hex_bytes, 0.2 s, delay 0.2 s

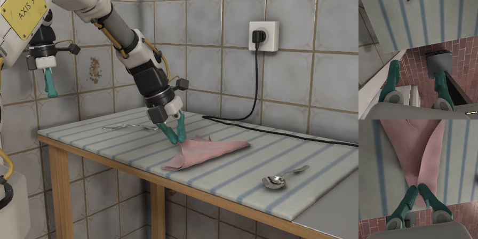R -5 265 889, 38 92 8, 85 -32 -43, 2. L -341 181 1050, 9 99 4, 38 0 -92, 72. Camera 320, 0 24 97, 100 1 0

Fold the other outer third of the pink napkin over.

7897B07B77A780B63EF58800800800800800800000
